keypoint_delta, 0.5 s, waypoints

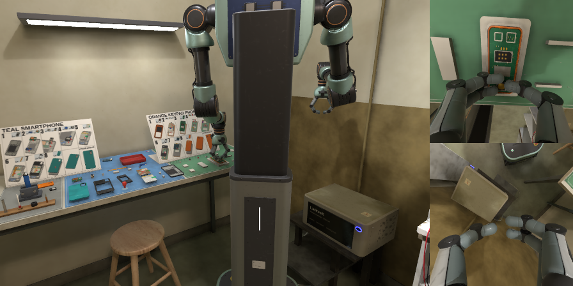R 565 245 1374, 0 100 0, -93 0 36, 13, tips 0 -15 130, 12 14 130, -12 15 131. L 14 484 1371, 0 100 0, 87 0 50, 4, tips 0 13 130, 12 -4 130, -12 -12 131. Base. Camera 511, -1 27 96, 100 3 0

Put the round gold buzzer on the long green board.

R500500501504500497495500501t500500500i500500500m500500500 L505507491496499497503499502t500498499i500500500m500502499 B500500500
